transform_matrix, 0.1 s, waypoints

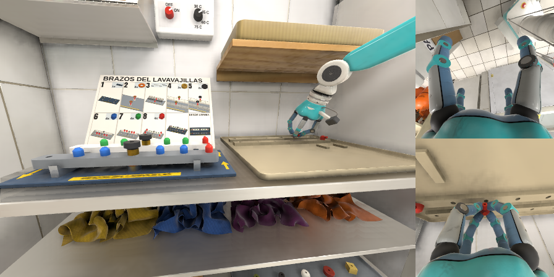R 395 -627 50, 44 -15 -89, 87 32 37, 11, tips 0 -12 123, 12 0 123, 0 13 123, -12 0 122. L 295 341 126, -1 0 -100, 0 -100 0, 126, tips 0 73 123, 73 0 123, 0 -73 123, -73 0 123. Base. Head -34 12. Camera 154 -52 135, 81 -55 -20, -56 -83 0
right matrix: -0.230 0.870 0.436 0.395 0.936 0.321 -0.147 -0.627 -0.268 0.375 -0.888 0.050; gripper: 0.011; thumb: 0.000 -0.012 0.123; index: 0.012 0.000 0.123; middle: 0.000 0.013 0.123; ring: -0.012 0.000 0.122
left matrix: 1.000 0.000 -0.005 0.295 0.000 -1.000 0.000 0.341 -0.005 0.000 -1.000 0.126; gripper: 0.126; thumb: 0.000 0.073 0.123; index: 0.073 0.000 0.123; middle: 0.000 -0.073 0.123; ring: -0.073 0.000 0.123
base: 0.000 0.000 0.000
head: -0.599 0.203

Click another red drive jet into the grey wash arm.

right matrix: -0.204 0.849 0.488 0.414 0.935 0.317 -0.161 -0.551 -0.292 0.423 -0.858 0.058; gripper: 0.000; thumb: 0.000 0.002 0.115; index: -0.008 0.000 0.111; middle: -0.001 -0.007 0.112; ring: 0.004 0.000 0.113
left matrix: 1.000 0.000 -0.001 0.295 0.000 -1.000 0.000 0.341 -0.001 0.000 -1.000 0.126
head: -0.584 0.208
